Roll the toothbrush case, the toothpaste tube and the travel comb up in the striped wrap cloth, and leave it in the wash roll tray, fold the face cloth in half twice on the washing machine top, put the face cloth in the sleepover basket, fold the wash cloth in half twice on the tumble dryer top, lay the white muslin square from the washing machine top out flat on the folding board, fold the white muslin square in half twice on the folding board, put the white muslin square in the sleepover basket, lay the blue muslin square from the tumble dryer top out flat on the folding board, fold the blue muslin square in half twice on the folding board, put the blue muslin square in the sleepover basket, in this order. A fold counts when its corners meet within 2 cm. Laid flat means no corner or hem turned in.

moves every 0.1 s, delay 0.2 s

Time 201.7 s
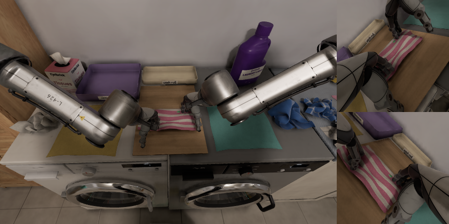C549 R522624349501599486468514594099t509494633i525609635m507609635r489610632e606525319 L483627332500599483467484407084t510499634i525399636m506399635r489398631e396531322 E500549

L500502494
L500502494
L500501494
L500501494
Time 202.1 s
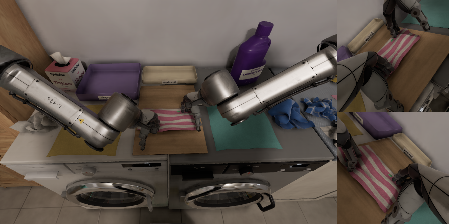C549 R522624349501599486468514594099t509494633i525609635m507609635r489610632e606525319 L483628330500599483467484407084t510499634i525399636m506399635r489398631e396533322 E500549

L500501494
L500501495
L500501497
hold
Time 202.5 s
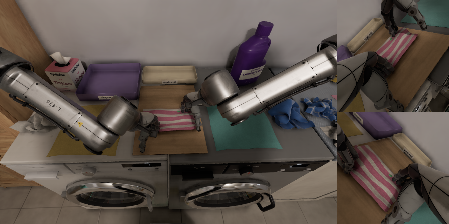C549 R522624349501599486468514594099t509494633i525609635m507609635r489610632e606525319 L483629328500599484467484407084t510499634i525399636m506399635r489398631e396534322 E500549

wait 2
L499495496499500500500
L499490493
L498487494499499499500
L498486497e499484496
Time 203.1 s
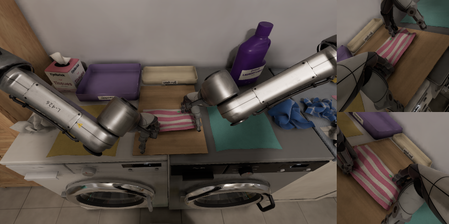C549 R522624349501599486468514594099t509494633i525609635m507609635r489610632e606525319 L483628328500599483467484407084t510499634i525399636m506399635r489398631e396534322 E500549

L499485500e511462499
L499486500e522449499
L499490500e517463498
hold
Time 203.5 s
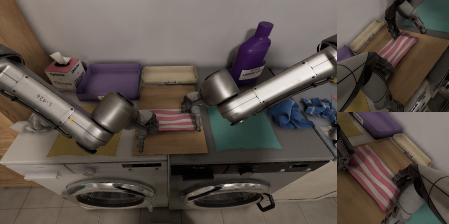C549 R522624349501599486468514594099t509494633i525609635m507609635r489610632e606525319 L482623326501598482467484407084t510499634i525399636m506399635r489398631e396526321 E500549

hold
hold
hold
hold
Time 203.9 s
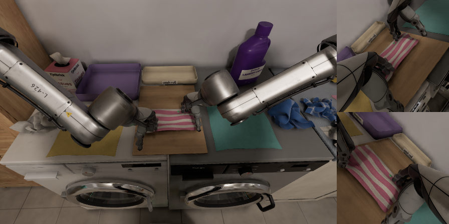C549 R522624349501599486468514594099t509494633i525609635m507609635r489610632e606525319 L482621327501598482468484407084t510499634i525399636m506399635r489398631e400516320 E500549

R500488500501501500500i500499500m500499500r500499500 L496493515
R501479502502502500500t500503500i500496500m500498500 L491487530i500501500m500501500r500501500
R501482506504505500500i500498500m499500500r500496500 L489487538502498501500t500499500
R502492510505508500500t500506501i500496501m500498500r500493500 L490492538505495501500t500494500i500503500m500502500r500503500e500492497
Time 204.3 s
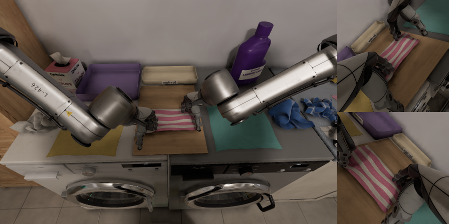C549 R522622349501599486469513594098t509494633i525608635m507608635r489610632e606524318 L481620329500598482467483407084t510499634i525399636m506399635r489398631e399515319 E500549

R503497512506509499500t500502500i500497500r500499500 L491497539507491501500t500499500i500502500m500502500e503502502
R503499513506510499500t501504500i500494500m500495500r500499500 L492501540509489501500t501497500i500504500m500503500r500504500e503508505
R502499512507510499500t501503500i500495500m500495500r500497500 L492502539510488501500t500498500i500502500m500502500e505512507
R502498510507509500500t501504500i500495500m500495500 L493502536510489501500t500490500i500505500m500503500e506512508
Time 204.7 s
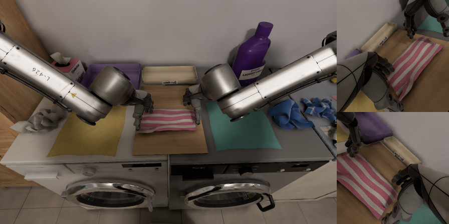C549 R523618354500600493478507597090t510499634i525603635m507606635r489604632e606522318 L477617346500599487474488404079t511496634i525401636m506401635r489401631e398511317 E500549

R501497506504505500500t501505500m500495500r500496500 L495501521507493501500t500500499i500501500m500501500
Ri500498500m500495500r500496500 L499500506t500498500i500502500m500502500
Rt500504500i500497500m500498500r500495500 Lt499504500i500499500m501500500
Rt500508500i500494500m500497500r500497500 Li500499500m500499500
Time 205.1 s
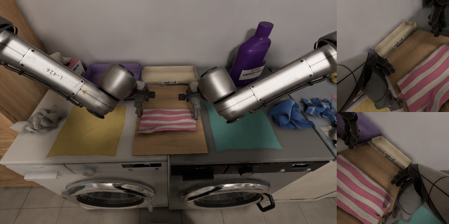C549 R524617358500600501490499600079t511504634i525597635m507600635r489601632e604524319 L474618360500600499488499401069t512490634i525405636m506404635r489403631e400515319 E500549

R500502500t500501500i500499500m500498500r500499500 L500501499t500501500i500500499m500501500r500502500
R497514509i500501500m500497500r500498500 L500513499i500501500
R494525516e486519511 L499523499500499499500r500501500
R495521512m500499500 L499519499
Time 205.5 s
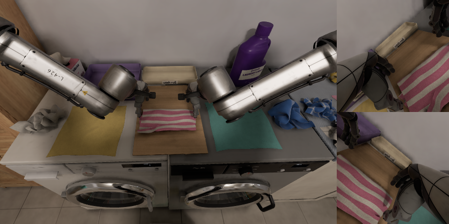C549 R524617359500600501490499600068t512510634i525593635m507596635r489597631e604525320 L474618361500600500489500401073t511494634i525405635m507404635r489404631e400515320 E500549

hold
R500499498501501500500 L501499498501500500500
hold
R500499499
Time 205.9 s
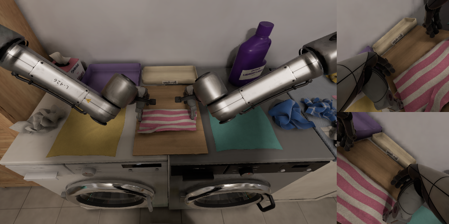C549 R522625363500600500490500600071t511507634i525595635m507595635r489595631e601530322 L474625360501600500490500401072t511493634i525406636m507405635r489405631e400521321 E500549

hold
R500502500 L499501500
R501504500 L500502499
R501505500 L500503498
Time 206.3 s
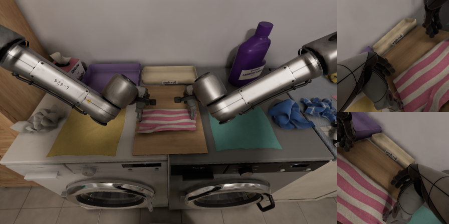C549 R522625363500600501491499600071t511507634i525595635m507595635r489595631e601530323 L474624361501600500490500401072t511493634i525406636m507405635r489405631e400522322 E500549

R501505500 L500503498
R500505499500499500500 L500503499
R500505499 L500503499
R500504498 L500502499
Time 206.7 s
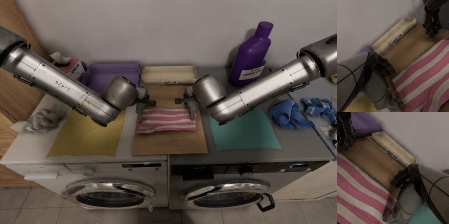C549 R522627364500600501491499600071t511507634i525595635m507595635r489595631e601532323 L474626360501600500490500401072t511493634i525406636m507405635r489405631e400523322 E500549

R501503497 L499502498
R500501495 L500503498
R500500494 L500504498
R500500494 L500503499
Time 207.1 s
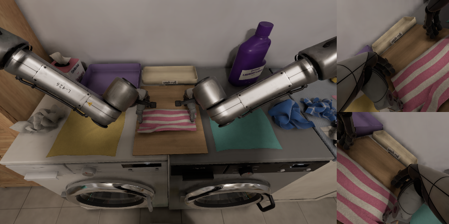C549 R522629363500600501490499600071t511507634i525595635m507595635r489595631e601534323 L474627360501600500490500401072t511493634i525406636m507405635r489405631e400524322 E500549

R500500494 L500503499
R500500493 L500503498
R500500493 L500503498e504500502
Le505499502
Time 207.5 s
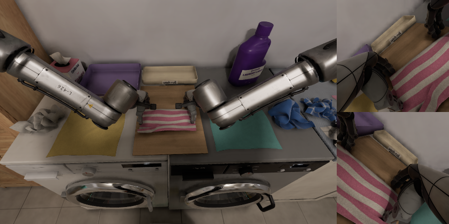C549 R522629361500600501490499600071t511507634i525595635m507595635r489595631e601534323 L474629360501600500490500401072t511493634i525406636m507405635r489405631e400526323 E500549

hold
hold
hold
R500500499 L500500499
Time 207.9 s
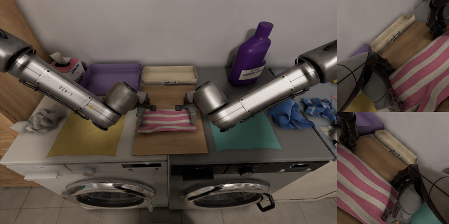C549 R522630360500600501490499600071t511507634i525595635m507595635r489595631e601535323 L474630360501600500490500401072t511493634i525406636m507405635r489405631e401526323 E500549

R500502499 L500502499
R500504499 L500504499
R500504499 L500504499
R500504499 L500504499
R500505499 Lt500499500
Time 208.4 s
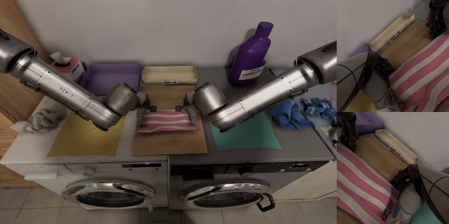C549 R522631360500600501490499600071t511507634i525595635m507595635r489595631e601536323 L474631360501600500490500401072t511493634i525406636m507405635r489405631e401527323 E500549

R500504499 L500503499500500500500
R500503499 L500502499
R500502499
hold
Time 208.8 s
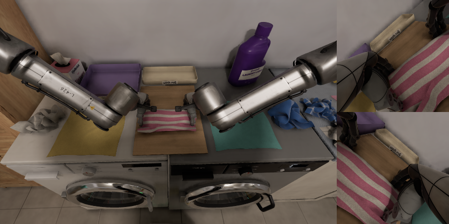C548 R522631360501600500490500599071t512507634i525595635m506595635r489595631e601536324 L474631361500600500489500401072t511493634i525406636m506405635r489405631e401527324 E500549

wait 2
Rt500502500i500499500r500497500 Li500499500r500503500
R500502498t500506500i500496500m500498500r500494500 L500502498t500494500i500502500m500502500r500506500
R500502497t501513500i500493500m500496500r500494500 L500502497t501488500i500506500m500504500r500505500
R500502496t501521499i500489500m500493500r500496500 L499502496t501480499i500511500m500506500
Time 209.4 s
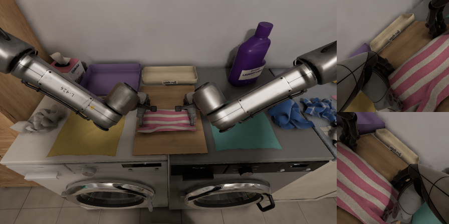C549 R522631360501600500490500599071t512508634i525594635m506594635r489594631e601536323 L474631360500600500489500401072t511493634i525405636m506405635r489406631e401527324 E500549

Rt501519499i500490500m500494500r500496500 L499502497t501475497i499513499m500508499r500503500
R501502498t501521497i499488499m500492499r500494500 L499502498t501478497i499512499m500509499r500506500
R501502498t500513498i500491499m500492499r500492500 L500502498t500486497i500510498m500510499r500509500
R500502497t500506499m500493499r500491500 L500502497t499497500i500506499m500508500r500510500
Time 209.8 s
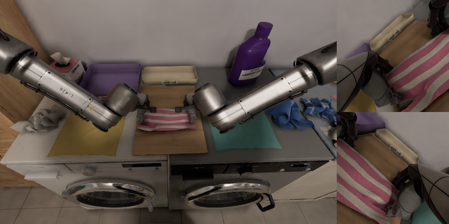C548 R522631359500600500490500600045t514524633i525583635m506587635r489587631e601536324 L474631359500600500489500401041t515472633i524418635m506413635r489412631e401527324 E500549

R500501497t499500500i500498500m500496500r500495500 L500502496t498502501m500504500r500506500
R500501497t498494501i500502500m500500501r499500500 L499501496t498509502i500497501m500499501r500501500
R500501497t498489502i500504501r500503500 L499502496t497513502i501495501r500497500
R500502496t498488502i500505501r500503500 L499502496t498514502i501495501m500498501
